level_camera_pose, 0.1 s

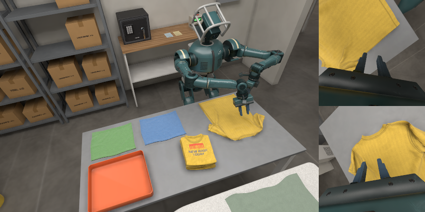R 480 892 847, 22 95 -23, -98 21 -5, 32. L 569 891 1044, -8 100 -2, 65 7 76, 30. Base. Camera 1818, -6 68 73, 100 9 0
R620723462522595477402521495032 L642723511492600498565507576030 B500500500

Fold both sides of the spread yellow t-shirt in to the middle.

R627724466522594474403518481032 L640724518494600499573505568030
